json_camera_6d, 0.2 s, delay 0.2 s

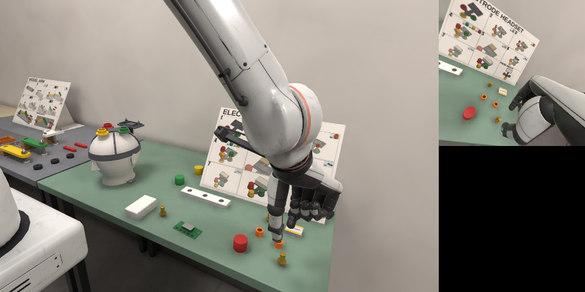R 141 170 512, -6 93 35, 70 -21 68, 20, tips 22 36 177, 22 94 178, 9 62 105, -14 57 94, -30 55 85. Base. Camera 1210, 4 -93 -36
{"arm": {"position": [0.141, 0.170, 0.512], "rotation": [-0.712, -0.290, 0.640, 0.699, -0.212, 0.683], "gripper": 0.020, "thumb": [0.022, 0.036, 0.177], "index": [0.022, 0.094, 0.178], "middle": [0.009, 0.062, 0.105], "ring": [-0.014, 0.057, 0.094], "little": [-0.030, 0.055, 0.085]}, "base": [0.000, 0.000, 0.000]}

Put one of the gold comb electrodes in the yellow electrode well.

{"arm": {"position": [0.144, 0.218, 0.539], "rotation": [-0.682, -0.289, 0.672, 0.730, -0.213, 0.650], "gripper": 0.009, "thumb": [0.022, 0.046, 0.175], "index": [0.023, 0.084, 0.176], "middle": [0.009, 0.062, 0.103], "ring": [-0.014, 0.057, 0.092], "little": [-0.030, 0.056, 0.083]}, "base": [0.000, 0.000, 0.000]}
